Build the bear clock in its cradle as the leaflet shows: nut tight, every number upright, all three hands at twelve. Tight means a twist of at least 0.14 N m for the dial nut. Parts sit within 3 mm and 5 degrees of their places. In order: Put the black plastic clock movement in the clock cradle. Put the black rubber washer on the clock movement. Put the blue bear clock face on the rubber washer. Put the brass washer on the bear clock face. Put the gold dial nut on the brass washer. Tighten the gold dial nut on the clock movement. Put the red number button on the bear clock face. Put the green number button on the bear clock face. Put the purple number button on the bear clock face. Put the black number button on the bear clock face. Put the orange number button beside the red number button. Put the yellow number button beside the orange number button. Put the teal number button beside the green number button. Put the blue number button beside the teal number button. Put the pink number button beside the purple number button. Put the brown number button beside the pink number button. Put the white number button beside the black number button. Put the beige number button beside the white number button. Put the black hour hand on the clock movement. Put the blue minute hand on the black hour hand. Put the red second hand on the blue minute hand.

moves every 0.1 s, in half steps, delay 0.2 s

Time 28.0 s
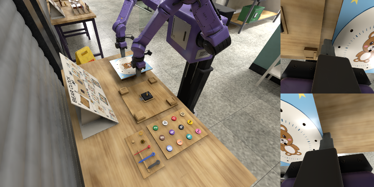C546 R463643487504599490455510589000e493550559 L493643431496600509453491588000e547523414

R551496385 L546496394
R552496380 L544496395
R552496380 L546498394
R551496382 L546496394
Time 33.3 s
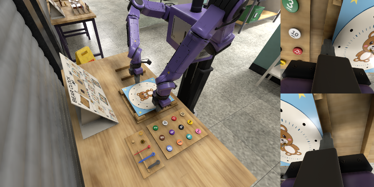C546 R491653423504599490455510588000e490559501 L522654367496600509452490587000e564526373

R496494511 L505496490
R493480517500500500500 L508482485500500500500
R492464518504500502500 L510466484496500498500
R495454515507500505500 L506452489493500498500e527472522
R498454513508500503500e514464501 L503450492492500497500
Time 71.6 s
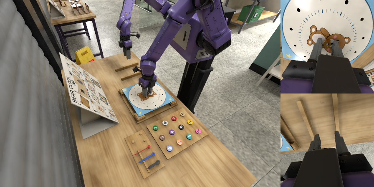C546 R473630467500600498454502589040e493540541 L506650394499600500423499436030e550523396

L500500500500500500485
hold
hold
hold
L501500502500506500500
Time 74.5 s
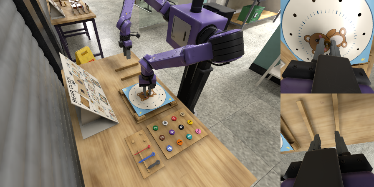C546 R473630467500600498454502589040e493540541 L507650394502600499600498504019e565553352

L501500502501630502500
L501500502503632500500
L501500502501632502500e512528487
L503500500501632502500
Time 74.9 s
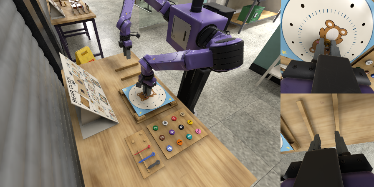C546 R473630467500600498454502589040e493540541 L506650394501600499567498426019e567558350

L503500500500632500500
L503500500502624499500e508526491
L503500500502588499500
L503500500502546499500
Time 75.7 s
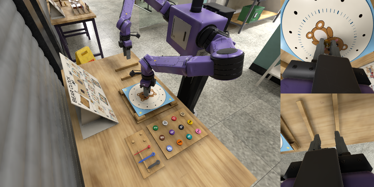C546 R473630467500600498454502589040e493540541 L506650394499600500458499409019e569565347

L503500500500498500511
hold
hold
L498500501500492500500
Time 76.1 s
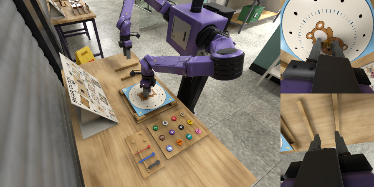C546 R473630467500600498454502589040e493540541 L506650394499600500458499409032e569565347

L498500501500454500500
L500500500500410500500
L500498500500378500500e494478508
L500498500499366498500
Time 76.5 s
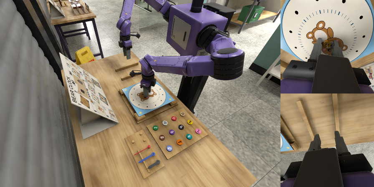C546 R473630467500600498454502589040e493540541 L506650394499600500464499407030e569564347

L500500500499362498500e492476509
L500500500499362498500
L500500500500362500500
L500498500498362501500e493468514
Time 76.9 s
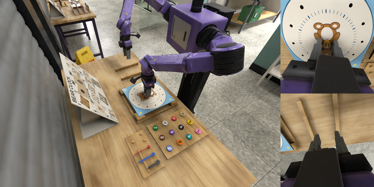C546 R473630467500600498454502589040e493540541 L507650394501600499538499407030e568560349

L500500500499362498500
L500500500499362498500e489472515
L500500500499360498500
L500500500500360500500
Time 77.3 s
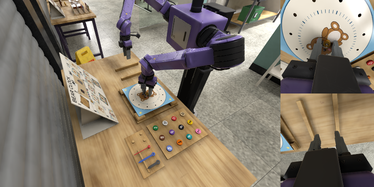C546 R473630467500600498454502589040e493540541 L507650394501600499593499464030e566555351

L501498502500362500500e490460525
L501498502500362500500
L500498500499362498500e487460530
L500500500499362498500
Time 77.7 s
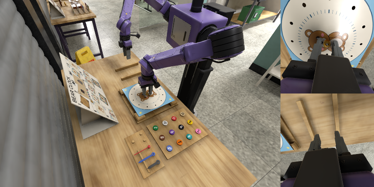C546 R473630467500600498454502589040e493540541 L507650394502600500590498544030e564549355

L499500498499362498500e482458537
L500500500499362498500
L500498500500360500500e482456547
L500498500500360500500
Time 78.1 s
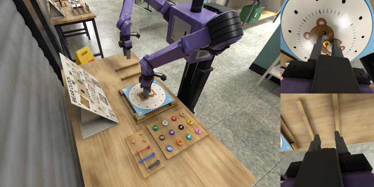C546 R473630467500600498454502589040e493540541 L507650395502600501529499596030e561541361

L500498500500362500500e482458555
L500498500499362498500
L500500500499362498500e478462564
L500500500497362500500
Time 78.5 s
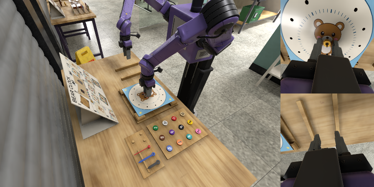C546 R473630467500600498454502589040e493540541 L507650395501600502449499586030e558533370

L500500500498362501500e481470567
L500498500498362501500
L502498499500362500500
L502498499500370500500e484482561
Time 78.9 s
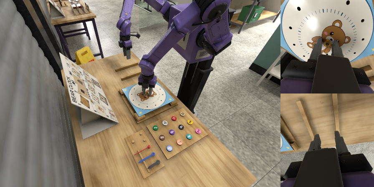C546 R473630467500600498454502589040e493540541 L506650395500600501402500521030e554527381

L500500500500408500500
L500500500
hold
L502500499500498500500
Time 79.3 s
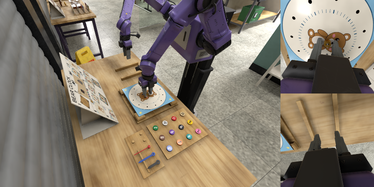C546 R473629467500600498454502589040e493540541 L506650394499600500414500448030e551524392

hold
hold
L500500500500500500485
hold
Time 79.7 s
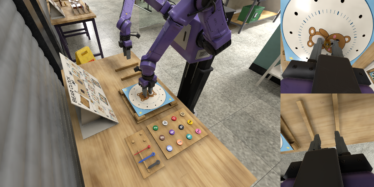C546 R473630467500600498454502589040e493540541 L506650394499600500418500443030e551523393

hold
L501500502
L501500502500524500500
L501500502500566500495
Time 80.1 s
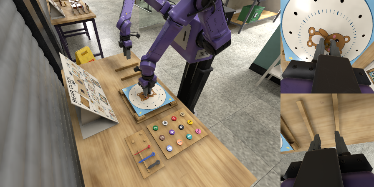C546 R473630467500600498454502589040e493540541 L506650394499600500418499442018e551523392

L501500502500604500500e514514449
L501500502502624499500
L501500502502630499500
L501500502502632499500e521530426
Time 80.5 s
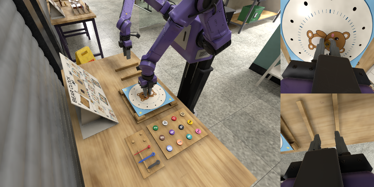C546 R473630467501600498454502589040e493540541 L506650394499600500405499469018e552524389

L501500502502632499500
L503500503502634499500
L503500503503634500500e523542429
L503500503503634500500
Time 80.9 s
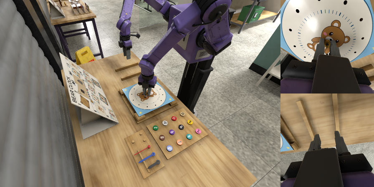C546 R473630467501600498454502589040e493540541 L506650395500600501410500544018e555529378

L503500503503632500500e523550435
L501500502502632499500
L503500500502632499500e521550448
L503500500500632500500
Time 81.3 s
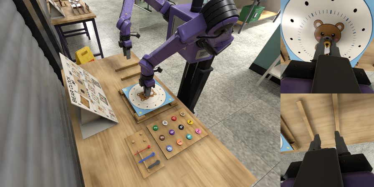C546 R473630467500600498454502589040e493540541 L506650395501600501467499595018e559535367

L503500500501632502500e520548456
L503500500501632502500
L503500500502634499500e517546464
L503500500502634499500
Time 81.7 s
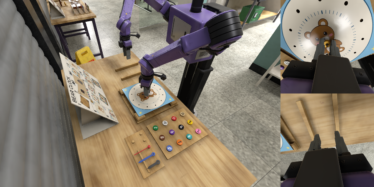C546 R473630467501600498454502589040e493540541 L507650395501600501534499594018e562543359

L502500499500632500500
L502500499500632500500e512538477
L502502499500632500500
L502502499500632500500
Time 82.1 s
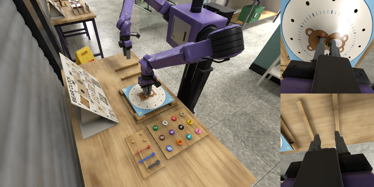C546 R473630467501600498454502589040e493540541 L507650394502600500594498534018e565550354

L502502499501632502500e511534482
L502502499501632502500
L502502499502630499500e512530484
L500500500500630500500
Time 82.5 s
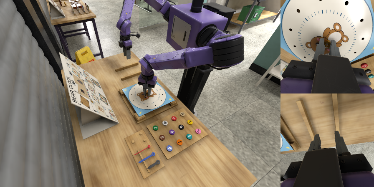C546 R473629467500600498454502589040e493540541 L507650394501600499590499457018e566556351

L500500500500632500500
L500500500500632500500e506528489
L500500500502632499500
L500500500502630499500
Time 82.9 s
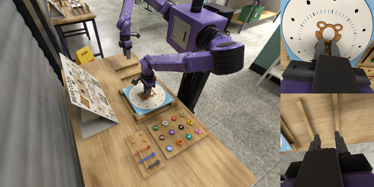C546 R473630467500600498454502589040e493540541 L506650394500600499535499406018e568560349

L500500500503608500500
L501500502501566502500
hold
L501500502500508500500
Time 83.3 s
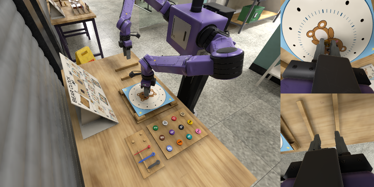C546 R473630467500600498454502589040e493540541 L506650394500600499461499408018e569564347

hold
hold
L500500500500500500514
L500500500500500500512
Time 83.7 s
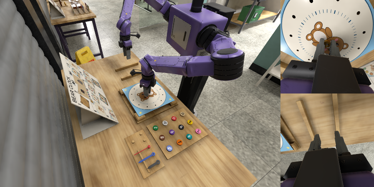C546 R473630467500600498454502589040e493540541 L506650394499600499450499414018e569565347

L500500500
hold
L500500500500492500500
L500500500500454500500e498498501
